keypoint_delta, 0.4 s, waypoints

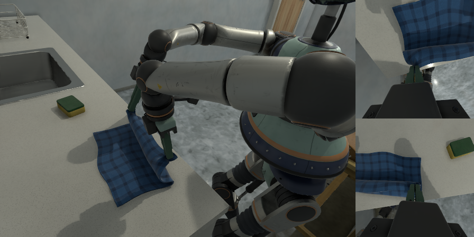R -114 424 630, -35 92 -16, -42 -1 91, 2. L 14 427 431, 19 98 9, -43 1 90, 2. Camera 1431, 5 59 81, 100 -9 0

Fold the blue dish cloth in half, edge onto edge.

R450543480496496496499497487 L453542476500501496496501504
